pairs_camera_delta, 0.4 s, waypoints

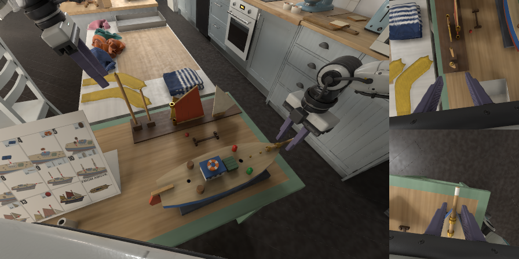R 310 41 548, -1 63 78, 37 72 -58, 36. L -294 -167 516, 25 54 81, 37 72 -59, 56. Base. Head 9 51. Camera 571, 0 -63 -77

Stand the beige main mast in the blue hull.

R: position x=+7 y=-35 z=-33 | L: position x=+0 y=+0 z=+0 | base forward=+0 left=+0 turn_left=+0.0
